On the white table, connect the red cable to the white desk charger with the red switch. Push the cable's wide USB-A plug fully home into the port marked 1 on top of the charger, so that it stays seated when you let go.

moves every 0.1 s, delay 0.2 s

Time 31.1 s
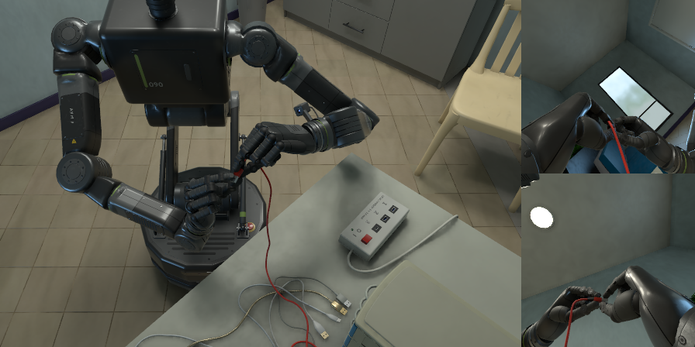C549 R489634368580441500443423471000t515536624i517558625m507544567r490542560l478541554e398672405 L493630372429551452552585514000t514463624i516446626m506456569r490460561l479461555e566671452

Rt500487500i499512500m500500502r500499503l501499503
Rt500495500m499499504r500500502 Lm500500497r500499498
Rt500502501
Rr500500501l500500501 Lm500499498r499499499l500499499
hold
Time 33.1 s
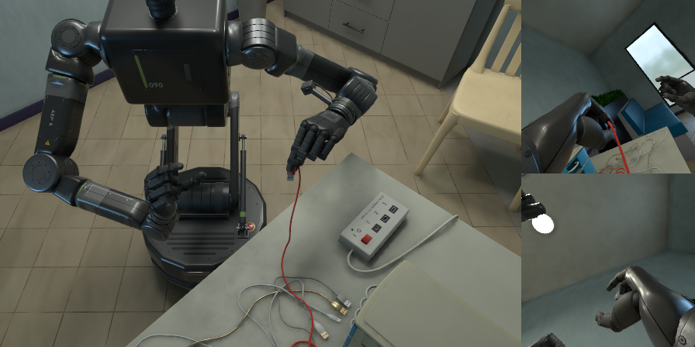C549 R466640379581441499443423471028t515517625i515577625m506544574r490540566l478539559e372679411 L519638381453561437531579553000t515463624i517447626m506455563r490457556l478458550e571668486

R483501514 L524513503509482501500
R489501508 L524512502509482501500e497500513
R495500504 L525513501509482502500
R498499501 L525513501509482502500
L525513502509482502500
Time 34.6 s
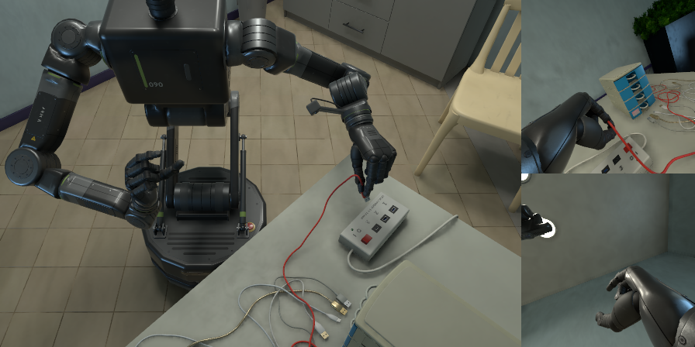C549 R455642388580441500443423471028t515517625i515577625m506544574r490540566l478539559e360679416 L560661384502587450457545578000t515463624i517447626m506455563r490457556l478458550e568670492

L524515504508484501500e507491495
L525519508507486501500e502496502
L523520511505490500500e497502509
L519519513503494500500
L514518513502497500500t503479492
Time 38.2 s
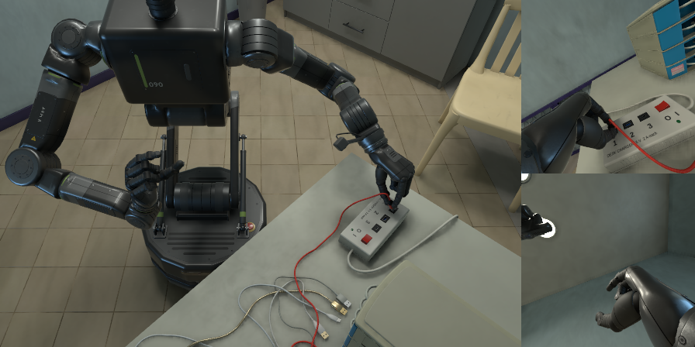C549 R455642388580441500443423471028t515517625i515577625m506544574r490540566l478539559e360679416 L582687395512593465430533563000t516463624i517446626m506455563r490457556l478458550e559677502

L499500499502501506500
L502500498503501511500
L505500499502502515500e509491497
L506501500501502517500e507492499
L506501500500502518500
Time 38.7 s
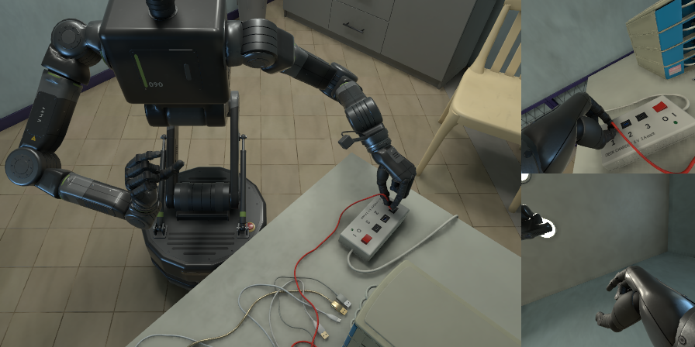C549 R455642388580441500443423471028t515517625i515577625m506544574r490540566l478539559e360679416 L582687395502594467428524565000t514463624i517447626m506455563r490457556l478458550e561676501

L506502500500502517500
L506503500499501516500
L505504501498500513500
L503503501499500508500
hold
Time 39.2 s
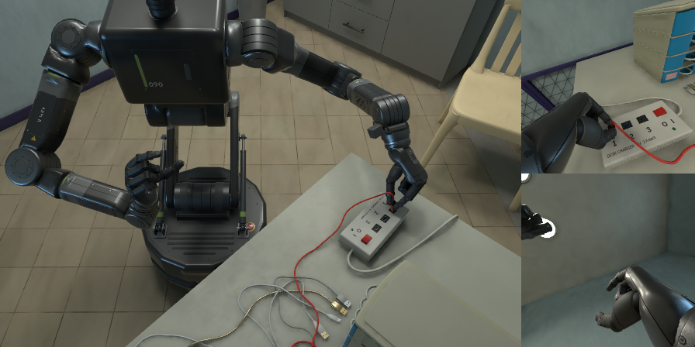C549 R455642388580441500443423471028t515517625i515577625m506544574r490540566l478539559e360679416 L584687395475591466425504566000t515463624i517447625m506455563r490457556l478458550e563673500

hold
L499501500500500500500
hold
L499502500499500501500
L500502500498500503500
L501503501497500505500
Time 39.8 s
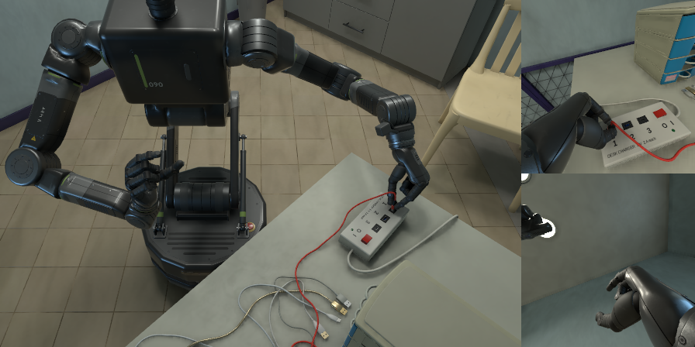C549 R455642388580441500443423471028t515517625i515577625m506544574r490540566l478539559e360679416 L585687395470589465425501567000t516463624i517447625m506455563r490457556l478458550e563674500

L502504501497500506500
L502504501497500505500
L501504500498500503500
L499504500
L499504500500500501500
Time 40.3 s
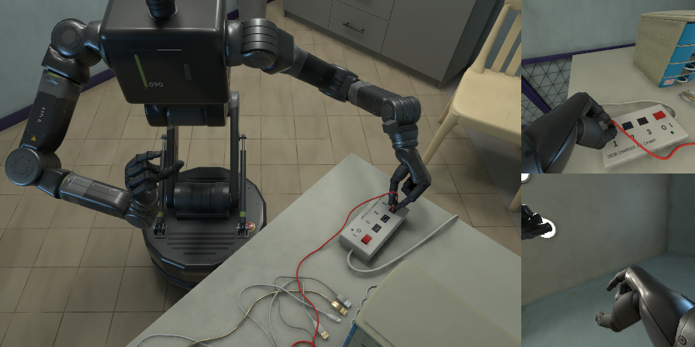C549 R455642388580441500443423471028t515517625i515577625m506544574r490540566l478539559e360679416 L586688395463584461425498567000t516463624i517447625m506455563r490457556l478458550e561676500

hold
hold
hold
L499504500t504475488i504524488
L499505500t504471486i505527485
L499507500
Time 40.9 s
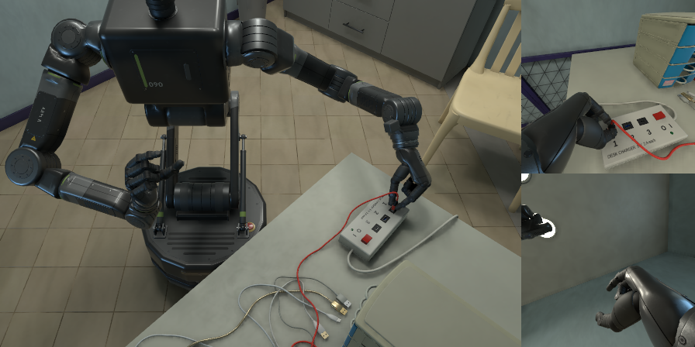C549 R455642388580441500443423471028t515517625i515577625m506544574r490540566l478539559e360679416 L586688395462583460426498567000t516463624i517447625m506455563r490457556l478458550e561676500

L499509500
L499510500
L499512500
L499513500
L499512500
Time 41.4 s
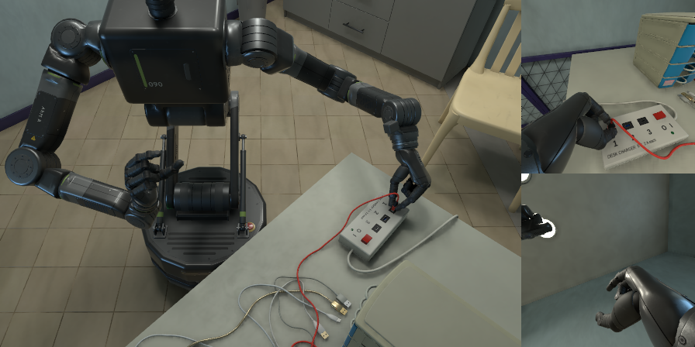C549 R455642388580441500443423471028t515517625i515577625m506544574r490540566l478539559e360679416 L586689395462583460426499567000t516463624i517447625m506455563r490457556l478458550e560677500

L499512500
L499514500t502472487i505528484
hold
L499515500
hold
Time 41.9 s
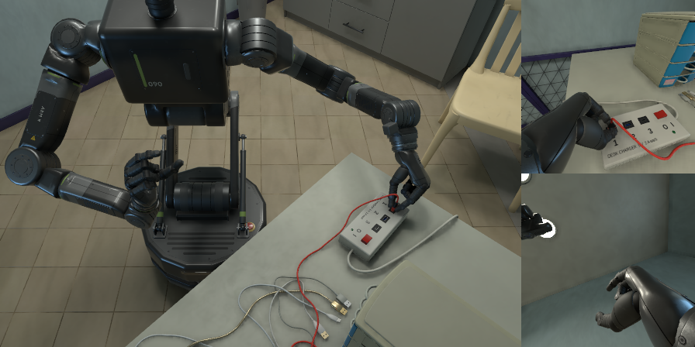C549 R454642388580440500443423471028t515517625i515577625m506544574r490540566l478539559e360679416 L586690395462583459426499567000t517463624i517447625m506455563r490457556l478458550e560677500

hold
L498510500
L498506500
L498501500
L498498500
L499496500
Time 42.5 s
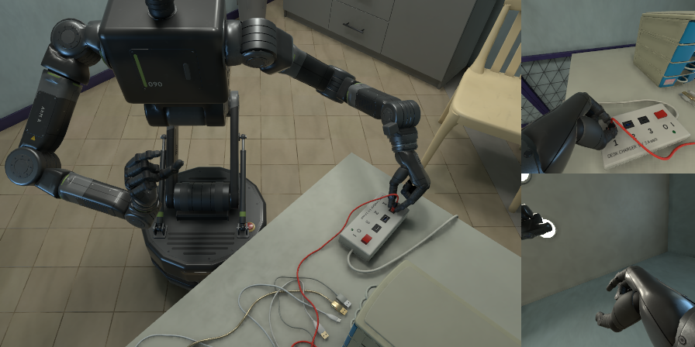C549 R455642388580441500443423471028t515517625i515577625m506544574r490540566l478539559e360679416 L586690395462583459426499567000t517463624i517447625m506455563r490457556l478458550e560677500

L499496501
hold
hold
L499497500
hold
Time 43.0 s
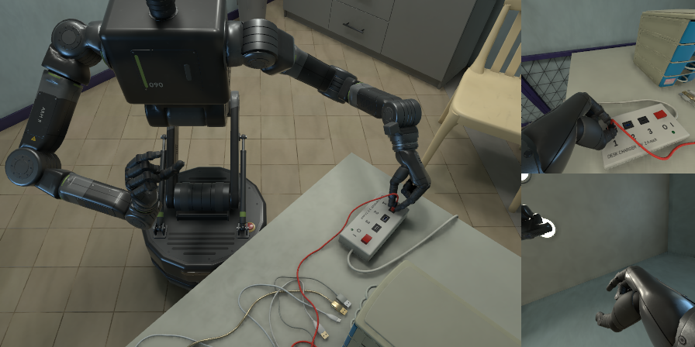C549 R455642388580441500443423471028t515517625i515577625m506544574r490540566l478539559e360679416 L586690395462584461425497567000t516463624i517447625m506455563r490457556l478458550e560677500

R499500500 L499498500
Lt502485495i502515494
L499500500t501500500i500501500
L499501501t500501500i500499500
Lt500501500i500499500
Lt500501499i500499499
Lt500502499i500498499
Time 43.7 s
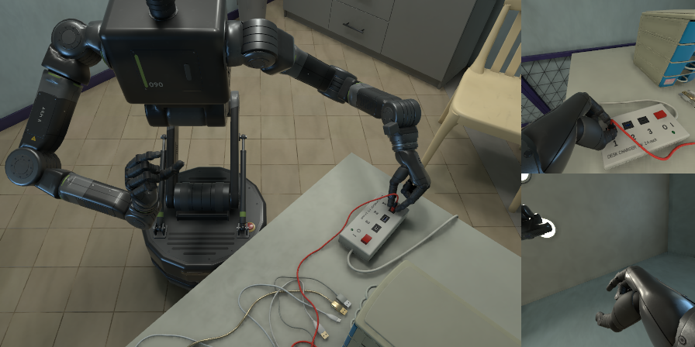C549 R455642388580441500443423471028t515517625i515577625m506544574r490540566l478539559e360679416 L586690395462584460425498567000t516465624i516445626m506455563r490457556l478458550e560677500

L501496501t500508500i499490499m500501504r500501504l500502503
L503490504t500513501i499482500l500501503
L504483507t500513501i499483501m500502505r500502507l501502506
L505478511i500490501m500500506l501501503
L505472515i500497500m500500506r500499503
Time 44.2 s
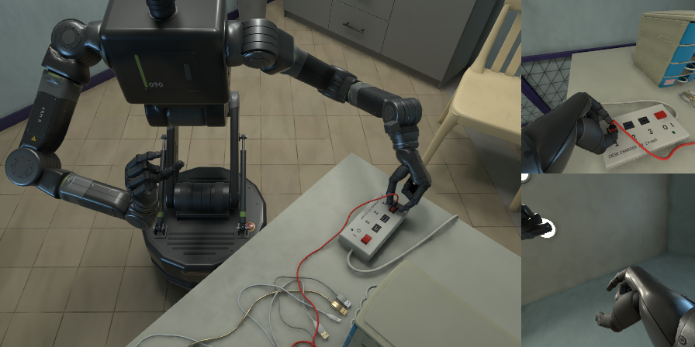C549 R455642388580441500443423471028t515517625i515577625m506544574r490540566l478539559e360679416 L586688396462584461425498567012t515472624i516435625m506456566r490458559l478459553e560677500

L504468519m500499505r500500502l500500502
L502465523r500500502l500500503
L501464526l500500502
L500466524m500500501r500501501l500500502e503491508
L500470521r500501501
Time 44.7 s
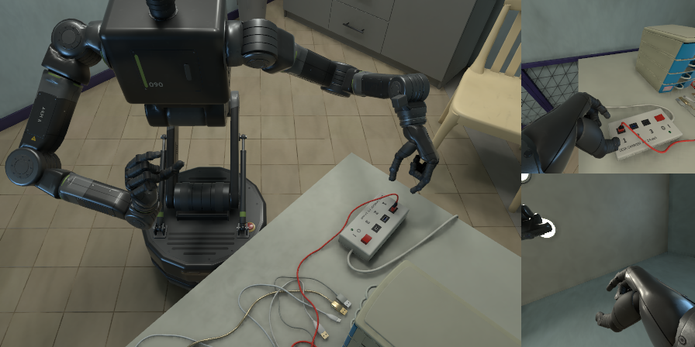C549 R455642388580441500443423471028t515517625i515577625m506544574r490540566l478539559e360679416 L589675404462584460425498566025t515481624i515426625m506456573r490459564l478461558e562673502

L500477516
L500484511
L499490506l501500500
L499495503
hold
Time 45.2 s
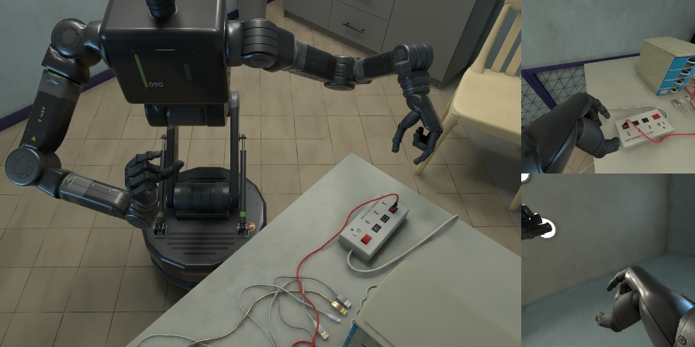C549 R455642388580441500443423471028t515517625i515577625m506544574r490540566l478539559e360679416 L589662413462584460425498567025t515481624i515425625m506456574r490460566l478461559e563670505

hold
hold
hold
hold
hold
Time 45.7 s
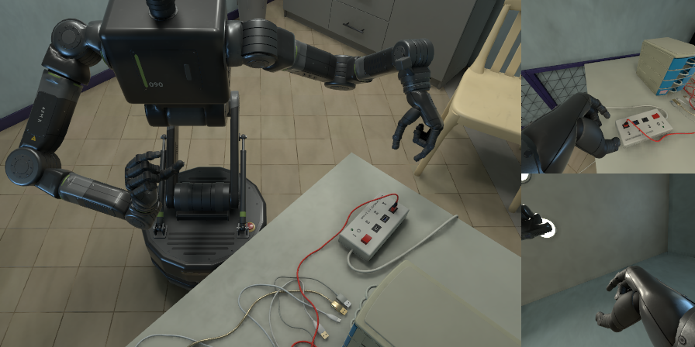C549 R455642388580441500443423471028t515517625i515577625m506544574r490540566l478539559e360679416 L589661414462584461425498567025t515481624i515425625m506456574r490460566l479461559e563670505

hold
hold
hold
hold
hold
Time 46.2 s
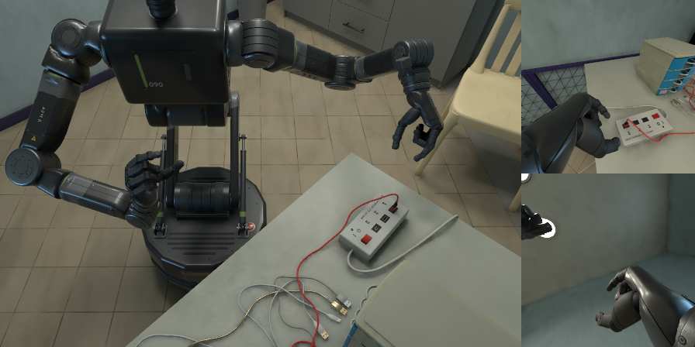C549 R455642388580441500443423471028t515517625i515577625m506544574r490540566l478539559e360679416 L589661414462584461425498567025t515481624i515425625m506456574r490460566l479461559e563670505

done
